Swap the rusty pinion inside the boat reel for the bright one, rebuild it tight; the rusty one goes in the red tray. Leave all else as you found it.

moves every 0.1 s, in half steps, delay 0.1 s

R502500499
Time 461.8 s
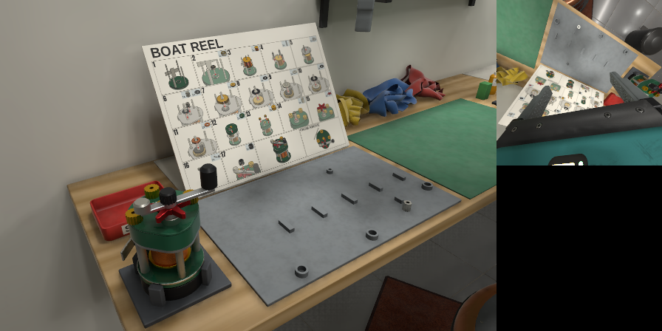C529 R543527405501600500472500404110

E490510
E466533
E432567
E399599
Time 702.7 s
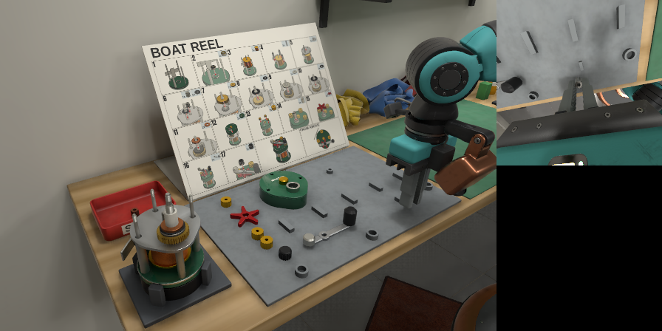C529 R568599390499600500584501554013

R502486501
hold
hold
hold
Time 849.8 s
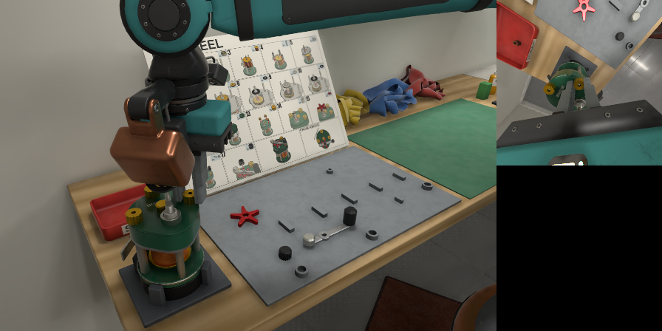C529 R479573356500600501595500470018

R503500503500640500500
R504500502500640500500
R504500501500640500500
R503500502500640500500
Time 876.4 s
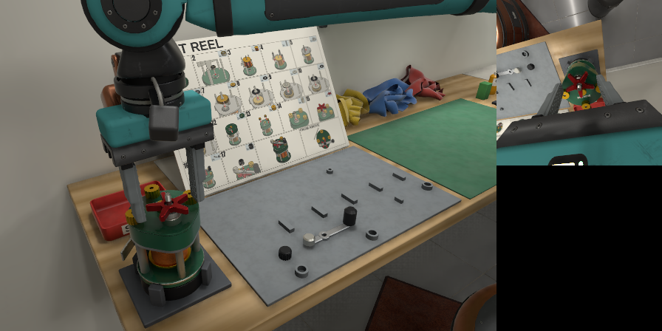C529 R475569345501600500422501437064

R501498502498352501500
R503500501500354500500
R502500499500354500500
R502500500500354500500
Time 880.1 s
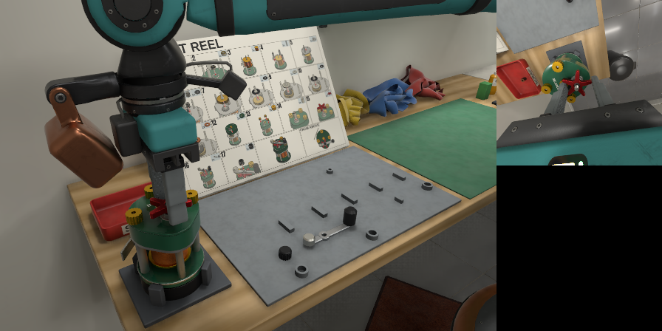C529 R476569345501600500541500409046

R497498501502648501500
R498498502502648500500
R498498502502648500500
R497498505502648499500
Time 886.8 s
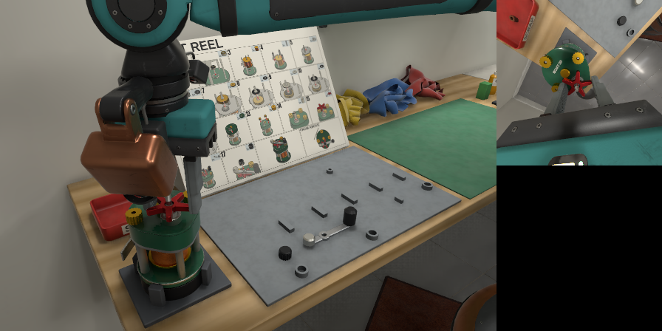C529 R476569346500600500597500476046

R499500498501642502500
R499500498501646502500
R497500500501646501504
R497500501502648501500
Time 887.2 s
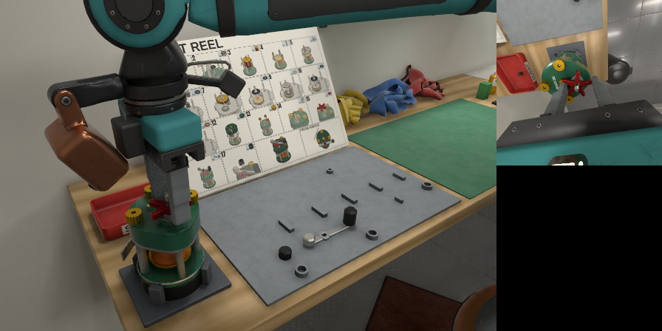C529 R476570345501600500541500409046

R497500501502648501500
R496498502502648500500
R496498504502648500500
R497498505502646499500
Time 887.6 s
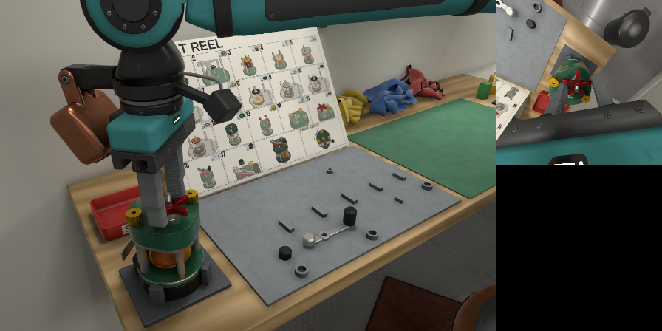C529 R475570344500600499469499405046

R497498506502646499500
R498498507501648499500
R499498509501648498500
R499498508501648498500
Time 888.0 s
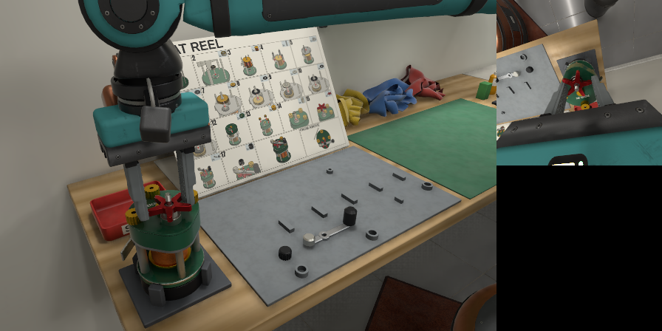C529 R474570345500600499409500459046

R500498508500648498500
R504500508500648498500
R506498507500648498500
R507498506500640500500
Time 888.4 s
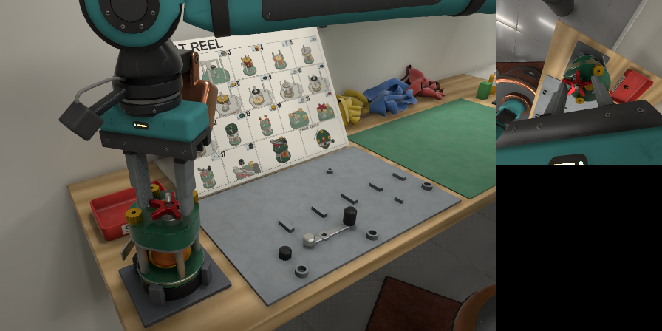C529 R473570346500600499409500541046

R505498504500600500500
R504498504500556500500
R503498502
hold
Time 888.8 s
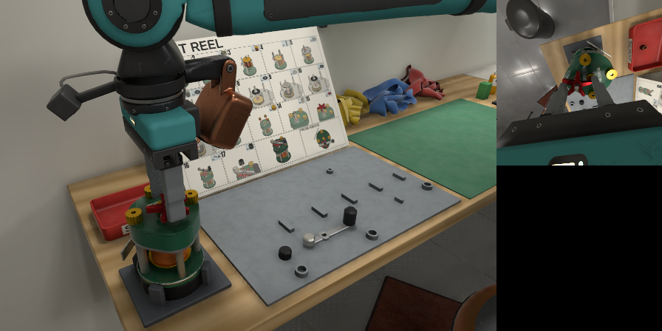C529 R474570347499600500450500587046

hold
hold
R504498502500500500518
hold
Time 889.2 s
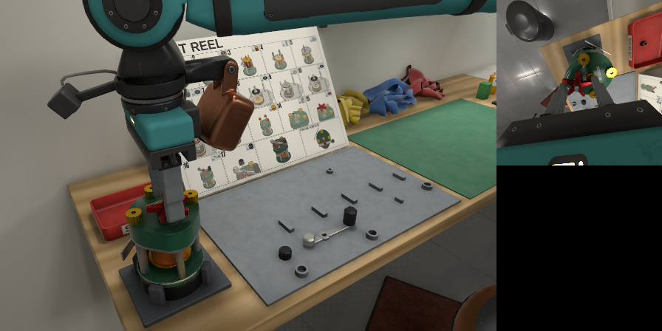C529 R474570347499600500452500588056

hold
hold
R503500499500474500500
R505500496500430500500
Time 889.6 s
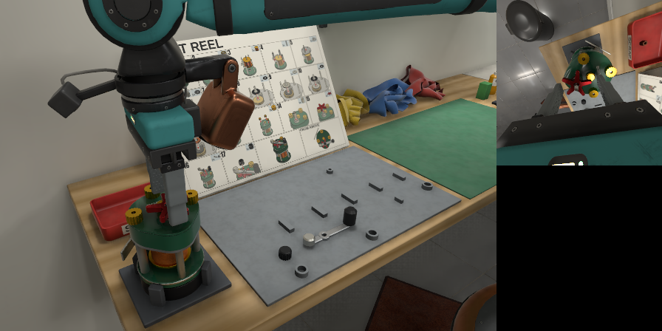C529 R474569347499600500452500588064

R506500494500388500500
R506500495500364500500
R503500497500356500500
R503500501500354500500
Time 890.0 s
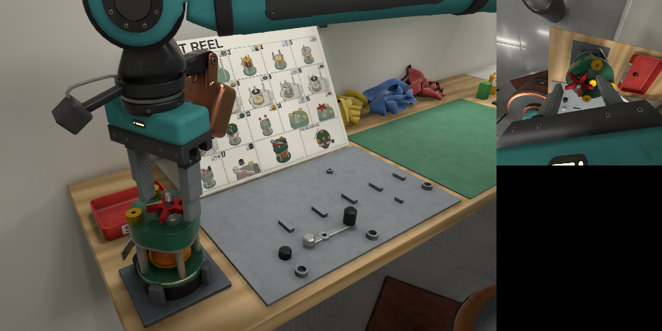C529 R474569345500600499407500536064

R503500501500354500500
R504500501500352500500
R504498502500352500500
R502498501499352502500
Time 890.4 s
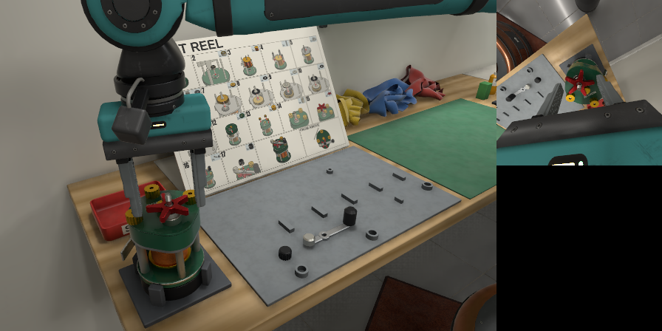C529 R475569345501600500407501464064

R502498501499354502500
R503500500499354502500
R504502502500352500500
R503502501500352500500
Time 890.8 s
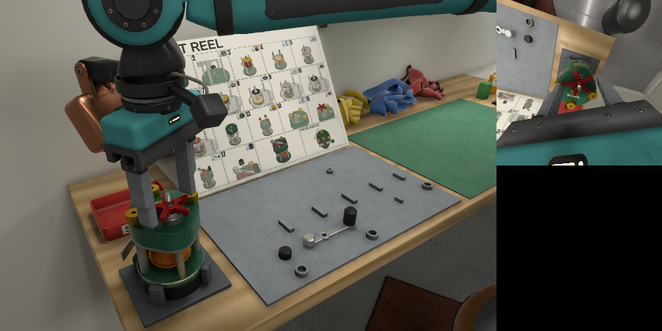C529 R475569345501600500464500407064

R502500501500352500500
R502500500500352500500
R502500502500352500500
R503500503498354499500
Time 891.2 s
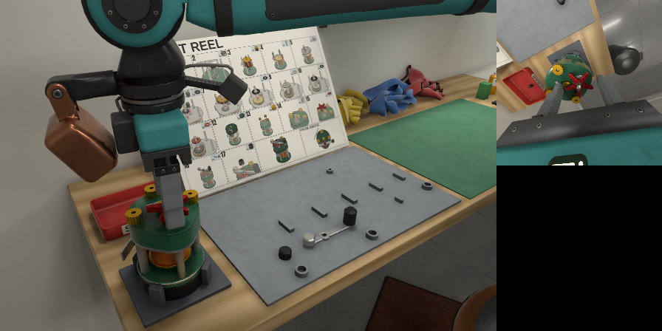C529 R475569346500600501555501416064

R502500504498354499500
R503500503500354500500
R503500501500352500500
R503500501500352500500
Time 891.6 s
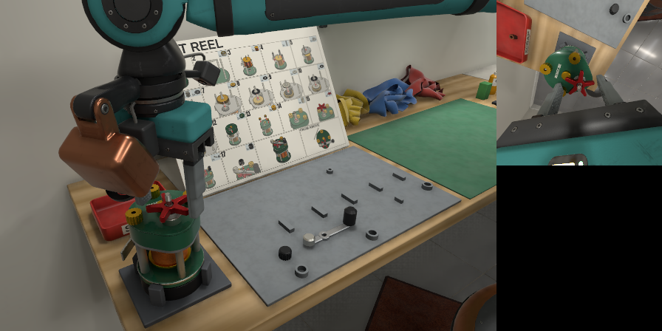C529 R475569346500600501599500484064

R505500503500354500496
R508502506500356500500
R508502508500378500500
R508502506498420499500
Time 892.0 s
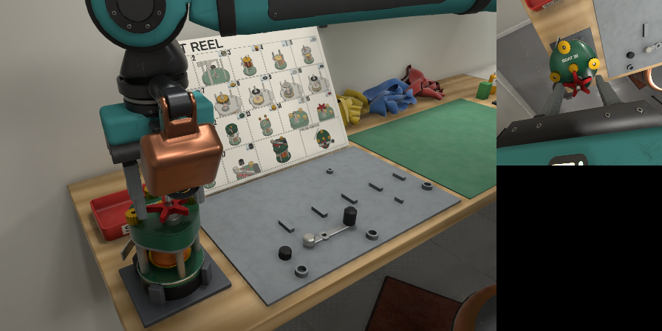C529 R475569347499600501585500553060

hold
hold
hold
hold
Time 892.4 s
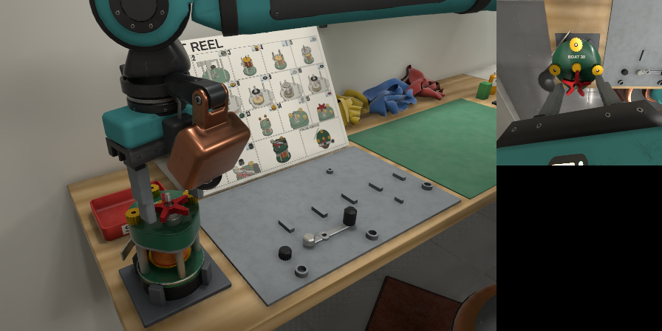C529 R475570347500600500569500573060

hold
hold
R501500501500500500480
hold
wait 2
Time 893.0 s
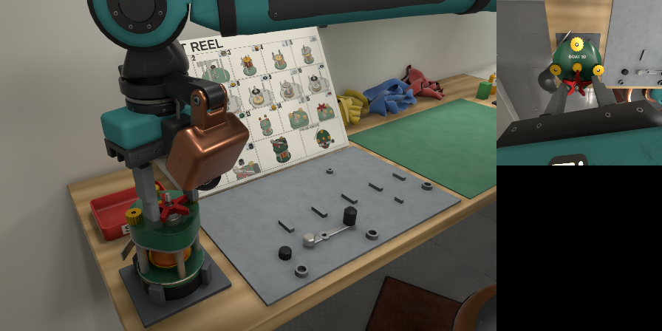C529 R475570347500600500569500573046

R504500502500520500500
R504500502500562500493
R504500499500602500500
R504498498500628500500
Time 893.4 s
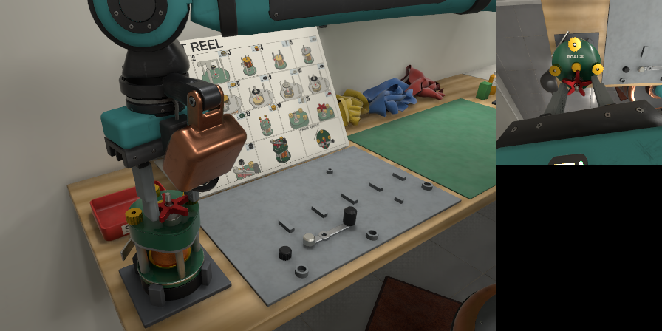C529 R475570347500600500576500565046

R504498498502638501500
R503498497502642501500
R501498496502642500504
R500498496500642500500
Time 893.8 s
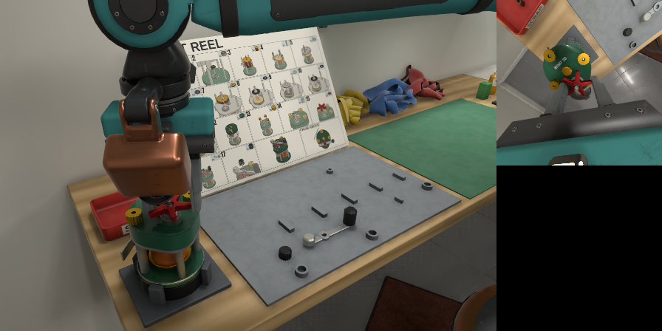C529 R476570346500600500600500497046

R499498496500642500500
R499498498500642500500
R499498498500644500500
R499498499500646500500
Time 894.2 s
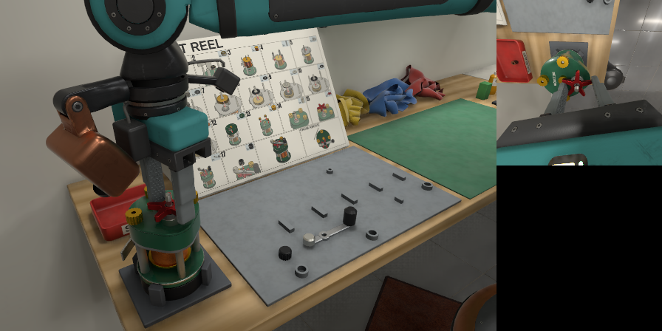C529 R476570345500600500559500419046

R499498502500648500500
R499500502500648500500
R500500504500648500500
R498498504502648500500
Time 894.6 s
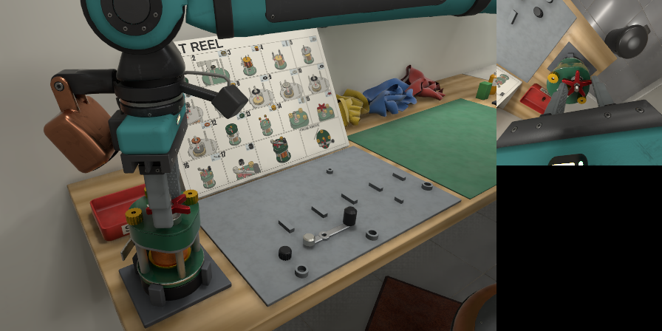C529 R475570344500600500479500402046

R499498504502648499500
R499498505500646500500
R500500506500646500500
R501500506501648498500
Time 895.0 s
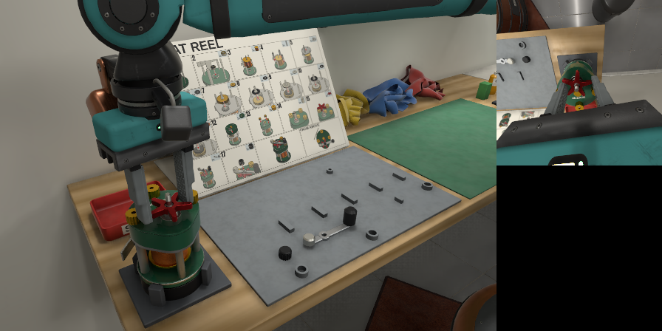C529 R474570345500600499419500441046

R501498507501648498500
R503498507500648500500
R504498506500648500500
R505500505500648500500
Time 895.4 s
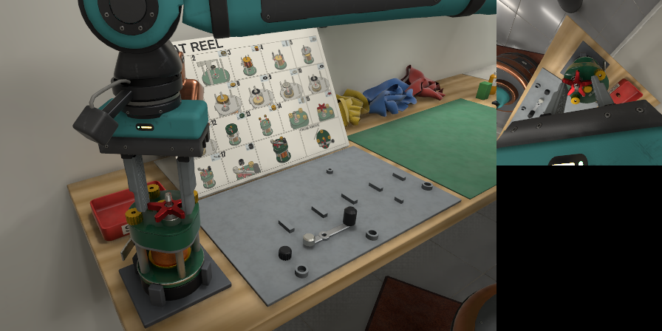C529 R473570346500600499402500521046

R506500504500640500500
R504500502500600500500
R504500501500556500500
hold
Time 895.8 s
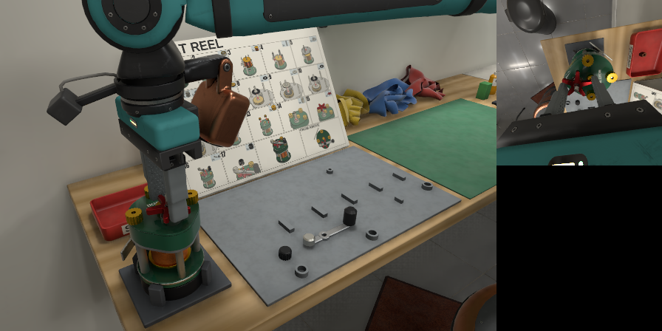C529 R474570346499600499444500583046

hold
hold
hold
R502500501500500500518
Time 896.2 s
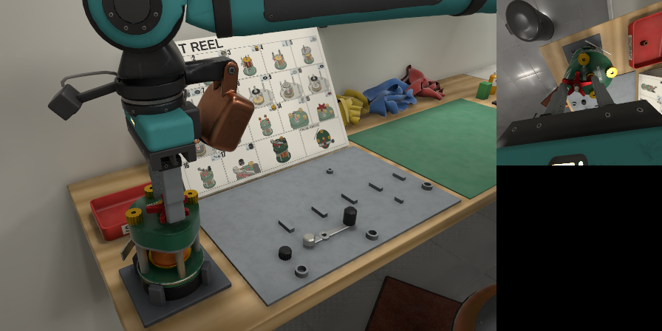C529 R474570347499600500453500588046

hold
hold
hold
R504500500500474500500
